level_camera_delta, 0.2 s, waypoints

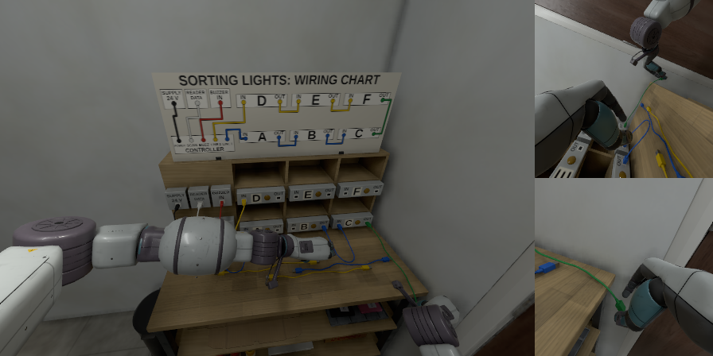R 523 715 363, 12 92 37, 97 -19 16, 20, tips 21 30 153, 22 86 155, 9 54 93. L 188 557 474, 43 72 55, -90 40 17, 11, tips 22 -36 153, 24 -80 155, 9 -55 93. Base. Head 0 29. Camera 695, 0 48 88, 100 0 0

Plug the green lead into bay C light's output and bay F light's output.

R500506503500500500500t500500500i500500500m500500500 L500500500t500500500i500500500m500500500 B500500500
